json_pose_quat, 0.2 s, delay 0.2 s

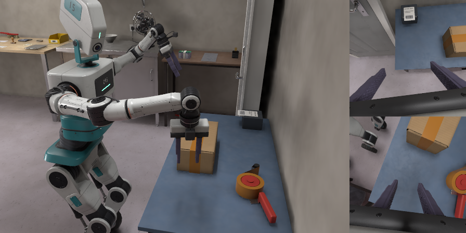R 594 -329 180, -3 17 -99, 97 24 1, 57. L 424 401 299, 47 4 -88, 9 -100 0, 128. Base. Camera 718 -1244 773, -17 89 -42, 98 19 1
{"right": {"position": [0.594, -0.329, 0.180], "rotation": [0.065, -0.615, -0.784, -0.055], "gripper": 0.057}, "left": {"position": [0.424, 0.401, 0.299], "rotation": [0.009, -0.969, -0.043, -0.241], "gripper": 0.128}, "base": [0.000, 0.000, 0.000]}

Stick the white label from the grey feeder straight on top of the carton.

{"right": {"position": [0.595, -0.329, 0.179], "rotation": [0.067, -0.615, -0.784, -0.054]}, "left": {"position": [0.425, 0.400, 0.298], "rotation": [0.010, -0.970, -0.043, -0.240]}, "base": [-0.006, 0.000, 0.001]}
